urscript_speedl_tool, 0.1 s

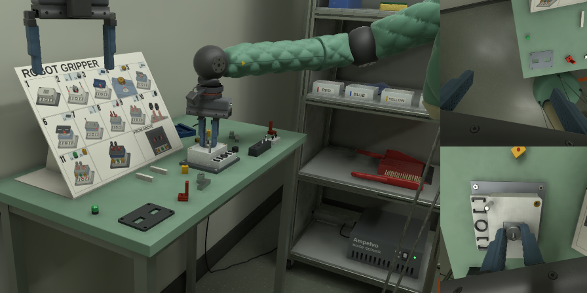R -17 366 1136, 0 100 0, -97 0 26, 21. L -236 116 748, 0 100 0, 79 0 61, 110. Base. Camera 1224, 1 32 95, 100 -4 0

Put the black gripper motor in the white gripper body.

speedl(in_tool([0.000, 0.000, 0.000, 0.00, 0.00, 0.00]), a=5) # right
rq_move(114) # right
speedl(in_tool([0.000, 0.000, 0.000, 0.00, 0.00, 0.00]), a=5) # left
rq_move(0) # left
set_base([0.000, 0.000, 0.00])
